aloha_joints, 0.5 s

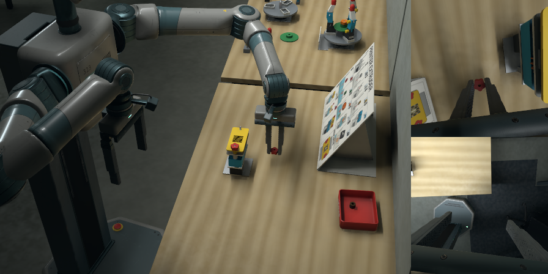R joints 114 63 -82 131 -62 104 -108, 396 -300 363, 0 0 -100, 0 -100 0, 128. L joints 80 39 -93 96 81 -81 -21, 620 224 51, 1 -1 -100, -98 -18 -1, 25. Torso joints 759. Base. Camera 1057 -1227 1333, -34 70 -63, 92 40 -5
[1.402, 0.681, -1.629, 1.680, 1.417, -1.418, -0.371, 0.20, 1.994, 1.100, -1.439, 2.280, -1.080, 1.814, -1.884, 1.00, 0.759, 0.000, 0.000, 0.000]

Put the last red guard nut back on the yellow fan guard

[1.554, 0.706, -1.583, 1.773, 1.551, -1.556, -0.184, 0.11, 1.994, 1.099, -1.438, 2.281, -1.079, 1.814, -1.884, 1.00, 0.759, 0.000, 0.000, 0.000]
